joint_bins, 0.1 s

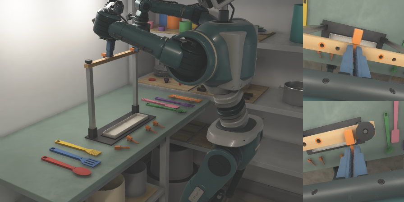R joints 106 34 -88 92 96 -95 57, 506 -140 356, 16 0 -99, 2 -100 1, 5. L joints 109 15 -95 76 99 -89 -118, 538 34 358, 19 -1 -98, 2 -100 1, 5. Torso joints 437. Base. Camera -462 1265 694, 50 -80 -33, -84 -54 0

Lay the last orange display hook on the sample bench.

132 127 126 125 131 128 127 0 128 128 128 127 128 128 127 0 128 128 128 128
